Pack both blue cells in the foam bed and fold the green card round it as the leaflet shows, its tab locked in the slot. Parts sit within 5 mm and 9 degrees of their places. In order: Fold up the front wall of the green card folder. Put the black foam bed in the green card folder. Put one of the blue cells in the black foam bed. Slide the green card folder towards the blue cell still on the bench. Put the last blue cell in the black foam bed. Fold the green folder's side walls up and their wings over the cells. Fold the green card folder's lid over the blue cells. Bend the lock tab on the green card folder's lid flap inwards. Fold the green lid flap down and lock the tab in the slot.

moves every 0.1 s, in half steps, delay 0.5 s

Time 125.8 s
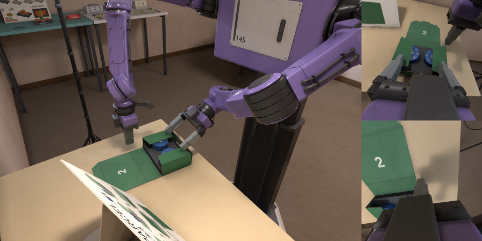C535 R456640418500600499450500587000e459515464 L497632412426551456449500586094e550564364

hold
R500502494
R499498497494496498500
R499496497489492494500
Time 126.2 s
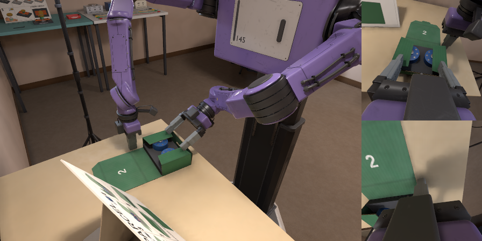C535 R458647418500600501450500587000e460519460 L497632412426551456449500586094e550564364

R499492497482484490500
R499490497477478488500
R501486496471474486500e477530598
R501484498468472487500
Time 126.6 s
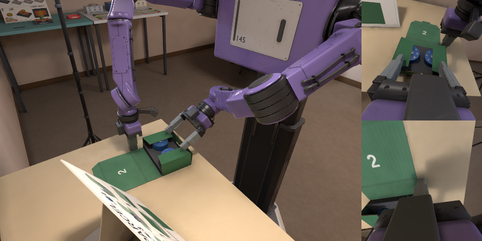C535 R459647417500600501450500587000e460519459 L497632412426551456449500586094e550564364

R503482499472472490500
R504480499476472496500
R508480501481474506500
R509484505483478518500
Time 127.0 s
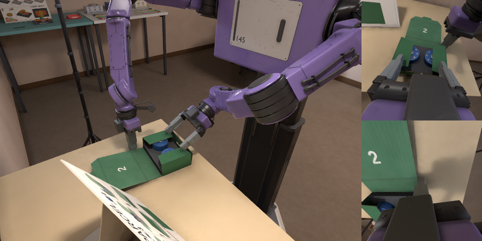C535 R459645417506599489442512580000e458521467 L497632412426551456449500586094e550564364

R510486508487482525500e505460497
R516486510489488526500
R518486510494492525500
R511488510497496522500
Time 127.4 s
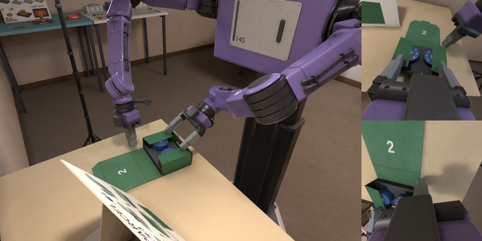C535 R459642417514596475430528566000e455525484 L496632412426551456449500586094e550564364

R478486509499510510500
R446488511501524492500
R435492505503534480500
R441498493501536477500
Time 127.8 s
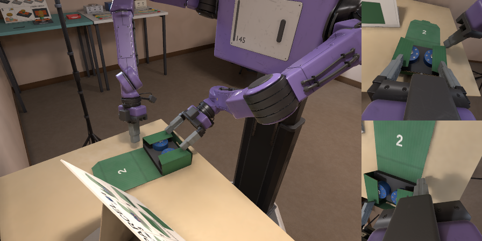C535 R462639419503595468420521556000e456520486 L496632412426551456449500586094e550564364

R455506483501536477500
R465508480499536477500
R469510479500536475500
R469510479500536475500
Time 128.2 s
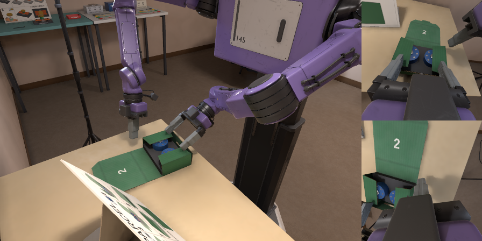C535 R458637421498595468424519562000e457519490 L496632412426551456449500586094e550564364

R469510479502536475500
R470510477502536475500
R470510477502536475500
R470510477500536475500
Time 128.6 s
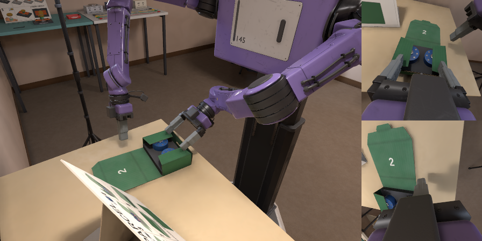C535 R450637419504595468443528577000e456519487 L496632412426551456449500586094e550564364

R468510476500536475500
R467510478500536475500
R468510476502536475500
R470510477501536477500
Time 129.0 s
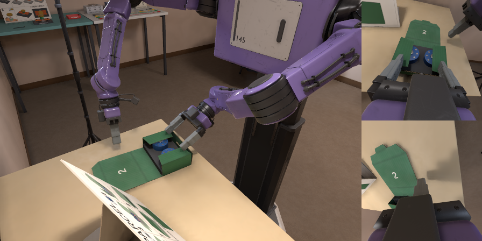C535 R445639415512594467467535588000e456525488 L497632412426551456449500586094e550564364

R470510477501534477500
R471510480501532479500
R480506485501524485500
R488504492501514492500
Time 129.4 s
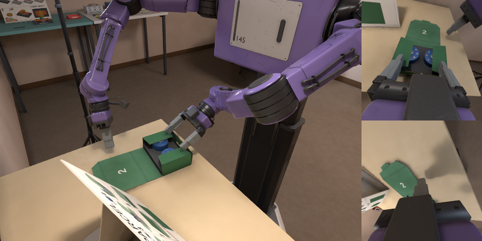C535 R440640412518592465490537592000e455532486 L497632412426551456449500586094e550564364

hold
hold
hold
R508500507502488507500
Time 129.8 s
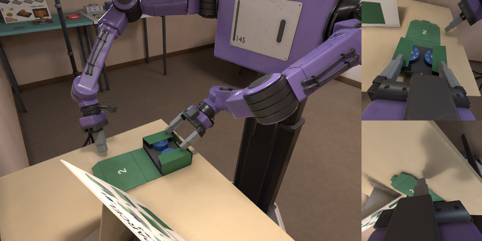C535 R434642408524589461517536592000e455537482 L497632412426551456449500586094e550564364

R516496514504476512500
R523494520507468517500
R525492521508466520500e499470508
R525494521508466520500
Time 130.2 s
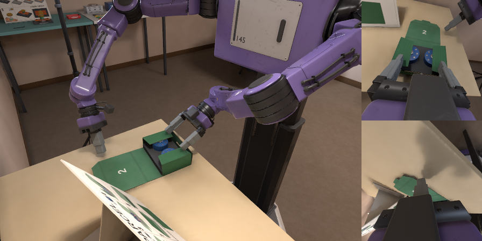C535 R434642407524588460522535591000e455538481 L497632412426551456449500586094e550564364

R525492521509466518500
R523494520509466518500
R525492521509466518500
R525494521511466518500
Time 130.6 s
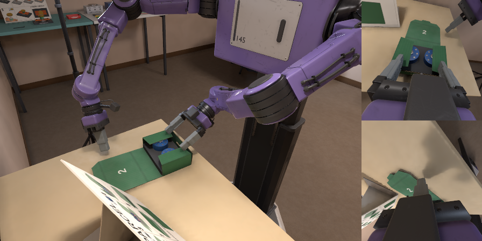C535 R436641409523591464509534593000e455535481 L497632412426551456449500586094e550564364

R527494520511466518500
R533498515514468520500
R540502514519472519500
R552510509525482519500e521452414
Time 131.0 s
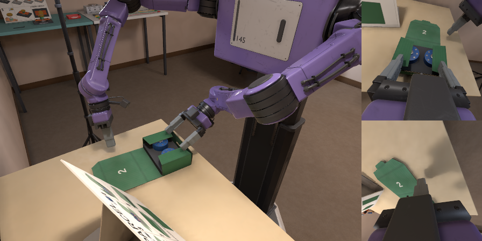C535 R442639413517595474482529594000e455529482 L497632412426551456449500586094e550564364

R556520502530490519500
R544536496
R525546489513498506500
R509542492504500501500
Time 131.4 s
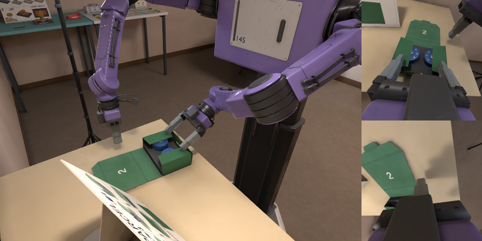C535 R447638417510598484460518590000e456522479 L496632412426551456449500586094e550564364

R500530494
R500514494
R503506491
hold
